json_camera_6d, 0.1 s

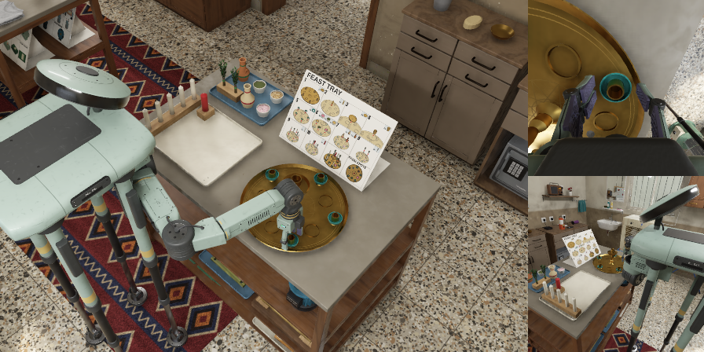R 92 214 1811, 6 66 75, -54 66 -53, 67. Base. Camera 2377, 1 -63 -78
{"arm": {"position": [0.092, 0.214, 1.811], "rotation": [0.843, 0.373, -0.388, -0.535, 0.656, -0.532], "gripper": 0.067}, "base": [0.000, 0.000, 0.000]}

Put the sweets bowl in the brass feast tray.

{"arm": {"position": [0.092, 0.210, 1.807], "rotation": [0.843, 0.373, -0.388, -0.535, 0.656, -0.532], "gripper": 0.067}, "base": [0.000, 0.000, 0.000]}
